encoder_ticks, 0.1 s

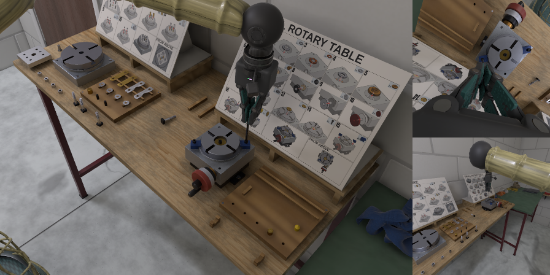R joints 106 -11 -76 84 -107 81 99, 771 -586 1041, 0 0 -100, -21 98 0, 4. Torso joints 656. Base. Camera 181 -946 1650, 53 45 -71, 65 -76 0
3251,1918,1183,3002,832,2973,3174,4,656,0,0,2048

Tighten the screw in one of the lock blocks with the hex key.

3244,1920,1175,2998,839,2980,3277,0,656,0,0,2048
